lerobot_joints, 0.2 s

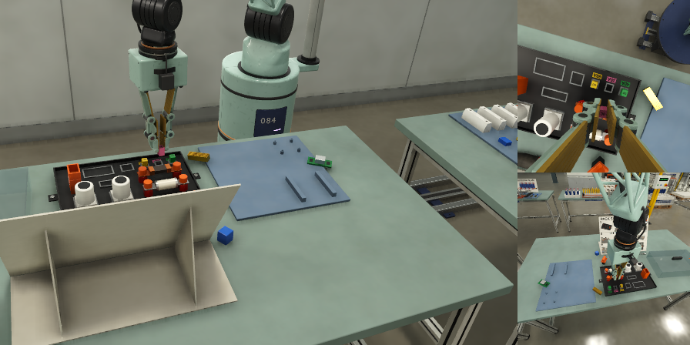R joints 47 30 110 1 39 124, 522 -512 902, 3 0 -100, -14 99 -1, 13. Torso joints 5. Base. Camera 1671 -789 1617, -74 37 -56, 38 92 10
{"j1.pos": 46.6, "j2.pos": 30.3, "j3.pos": 109.7, "j4.pos": 1.5, "j5.pos": 38.8, "j6.pos": 124.4, "grip.pos": 7, "t1.pos": 5.1, "forward.pos": 0.0, "left.pos": 0.0, "turn_left.pos": 0.0}

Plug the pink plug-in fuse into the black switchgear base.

{"j1.pos": 48.1, "j2.pos": 30.5, "j3.pos": 113.5, "j4.pos": 0.1, "j5.pos": 35.9, "j6.pos": 130.9, "grip.pos": 0, "t1.pos": 5.0, "forward.pos": 0.0, "left.pos": -0.1, "turn_left.pos": 0.0}
